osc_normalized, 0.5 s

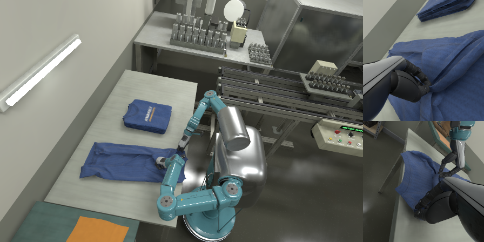R 348 -157 29, 0 0 -100, 49 87 0, 0, tips 15 38 125, 21 51 126, 3 47 124. L 460 15 31, -1 0 -100, -93 37 1, 0, tips 15 -48 120, 23 -55 124, 3 -53 124. Base. Camera 378 682 1219, 1 -69 -73, -98 -15 13

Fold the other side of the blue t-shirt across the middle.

[0.000, 0.000, 0.000, 0.000, 0.000, 0.000, 1.00, 0.000, 0.000, 0.000, 0.000, 0.000, 0.000, 0.000, 0.000, 0.000, 0.000, 0.002, -0.005, 0.000, 0.000, 0.000, 0.46, -0.019, 0.253, 0.077, 0.006, -0.184, 0.051, 0.001, -0.139, 0.027, 0.000, 0.000, 0.000]
